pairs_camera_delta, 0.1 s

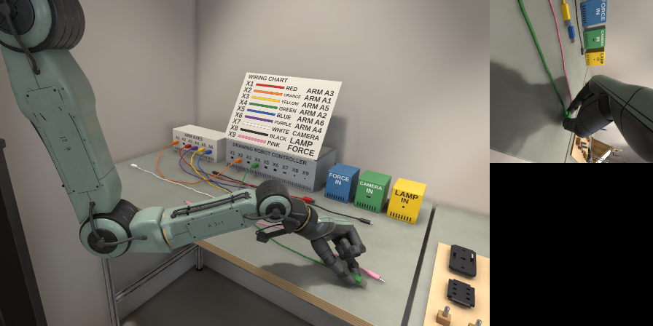R 244 251 691, 51 85 -17, 65 -25 72, 2, tips 19 40 148, 21 70 150, 8 53 78, -13 50 69. Base. Camera 493, 4 -93 -36

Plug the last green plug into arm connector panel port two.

position x=-1 y=-33 z=-9 grip=-2 thumb thumb_x=+1 thumb_y=+8 thumb_z=-2 index index_x=+1 index_y=-10 index_z=-3 middle middle_x=+0 middle_y=+1 middle_z=-2 ring ring_x=+0 ring_y=+1 ring_z=-2 | base forward=+0 left=+0 turn_left=+0.0
